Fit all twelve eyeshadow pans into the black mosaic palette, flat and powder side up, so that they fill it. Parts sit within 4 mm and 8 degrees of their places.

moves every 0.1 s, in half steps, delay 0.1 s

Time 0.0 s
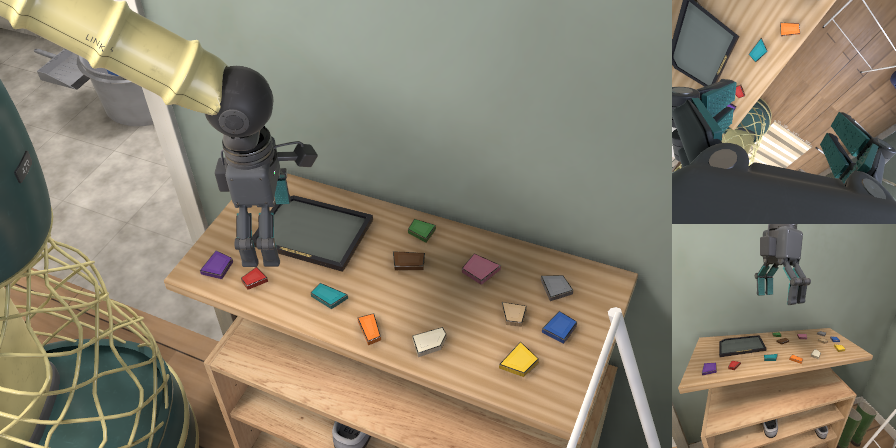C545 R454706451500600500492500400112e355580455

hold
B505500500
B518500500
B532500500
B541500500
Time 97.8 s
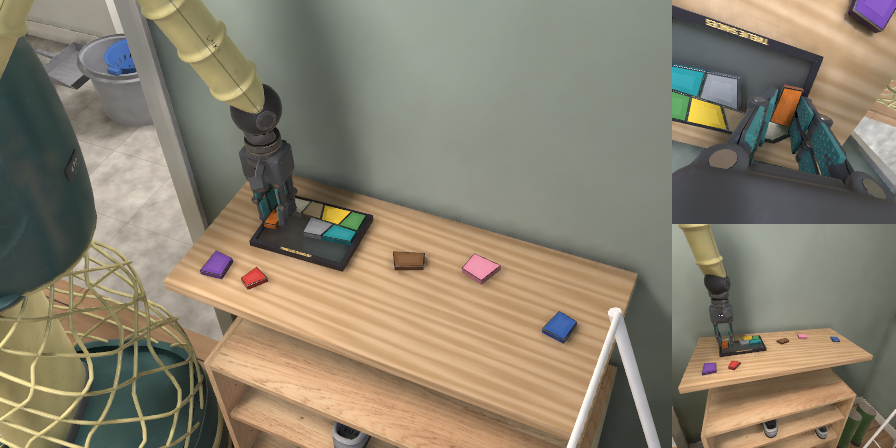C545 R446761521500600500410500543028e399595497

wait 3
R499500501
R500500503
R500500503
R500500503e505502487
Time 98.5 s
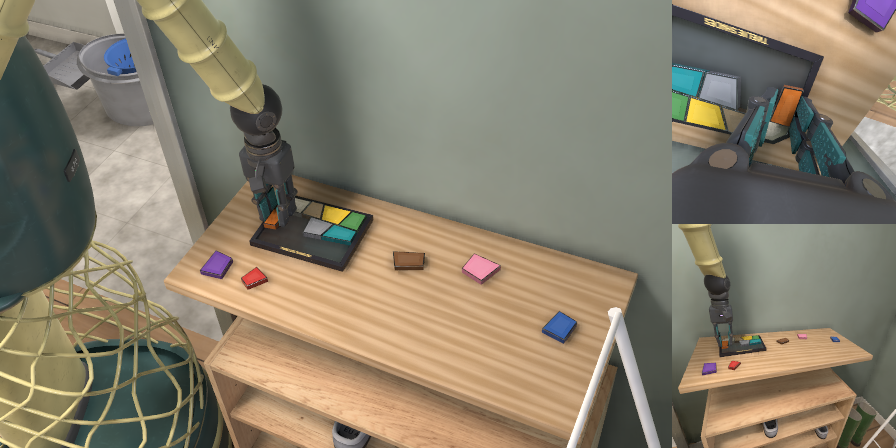C545 R446761522500600500410500543028e399595498

R500502503
R499502501
R500500503
R500500500
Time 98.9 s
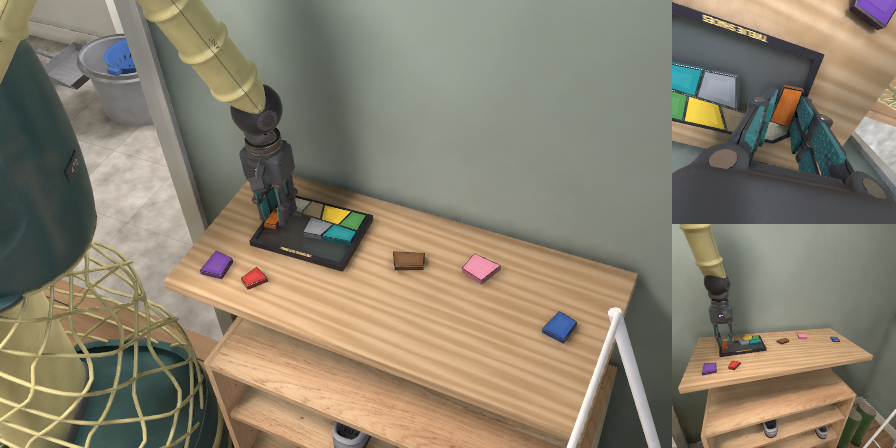C545 R445761522500600500410500543028e399596496

hold
hold
hold
hold
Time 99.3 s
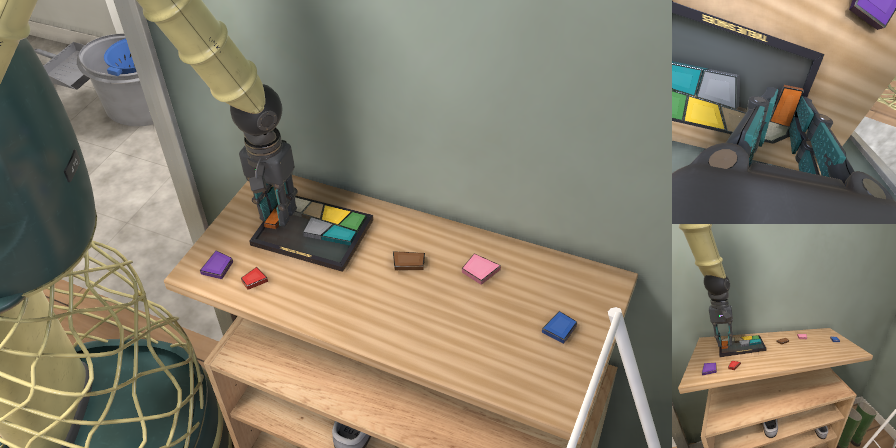C545 R445761522500600500410500543028e399596496

hold
R500498503
hold
hold
R500498500500500500514
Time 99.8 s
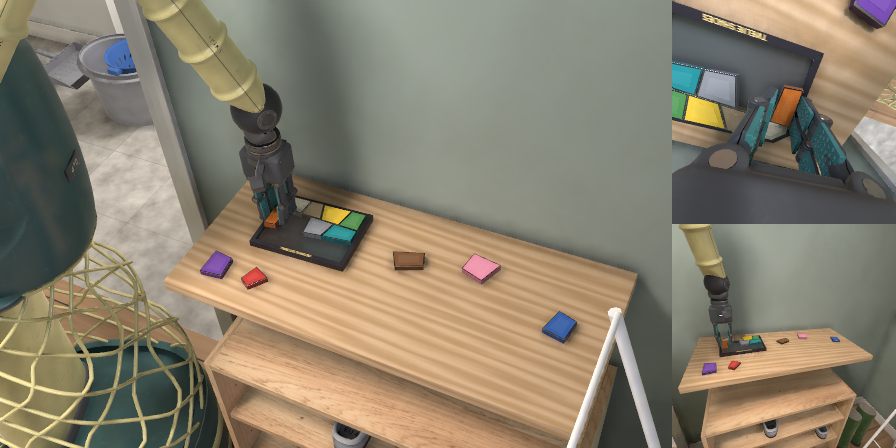C545 R445761522500600500410500543028e399595497

hold
R500500500500500500509
hold
hold
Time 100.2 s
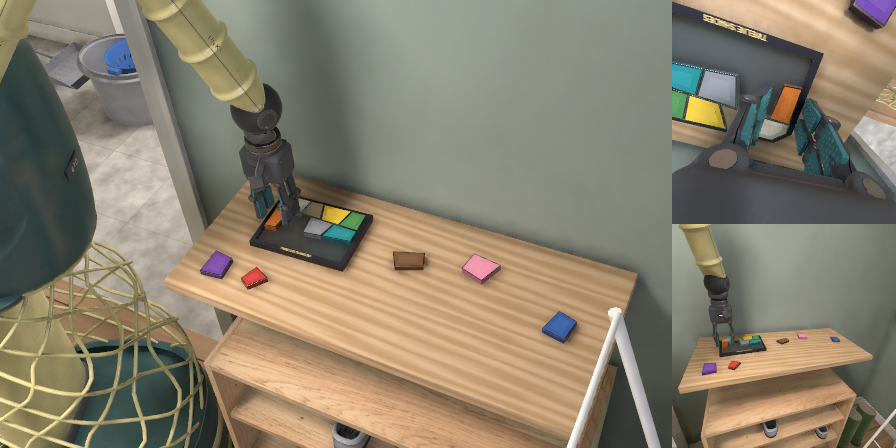C545 R445761522500600500410500543039e399595497

hold
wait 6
R503482500500494500500
R510466496500488500505
R529464487500478500500
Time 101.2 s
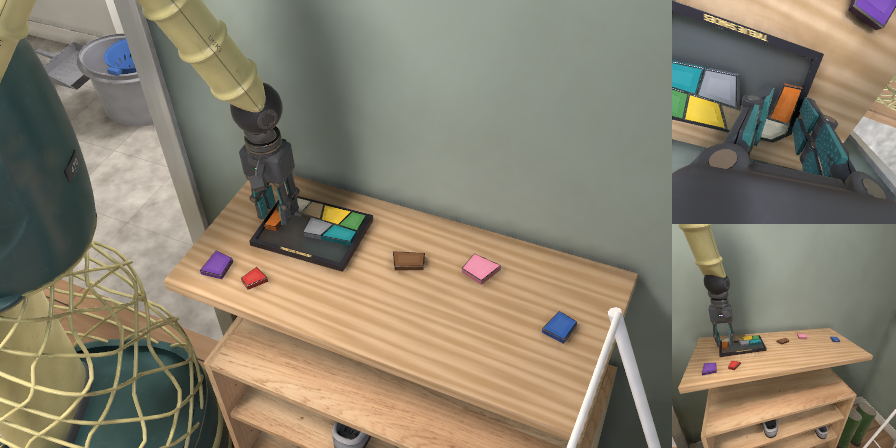C545 R446760522500600500409500541038e399595496

R549470477500468500509
R569476469501466501500e529508428
R578480467500466500506
R581484464500468500500e538522432
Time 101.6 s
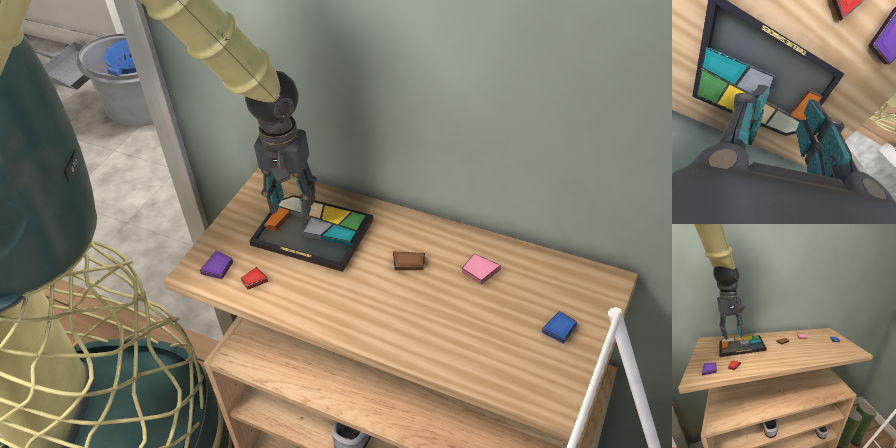C545 R456753518500600500402500522049e400594484

R582488465500470500507
R586492464499470499500e541530438
R585492463499470499500
R584492464500470500500
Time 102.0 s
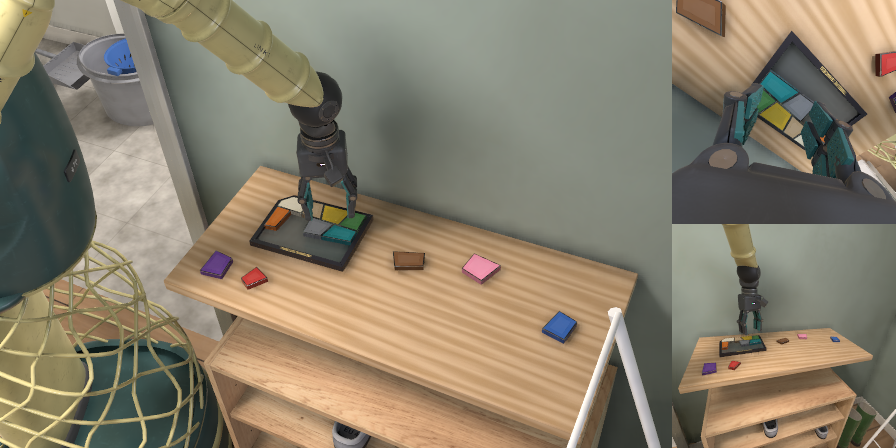C545 R474750510500600500400500498062e409599469

R582496465500468500500
R582500465500466497500
R584502464500466497500e538548449
R581506464499466499500
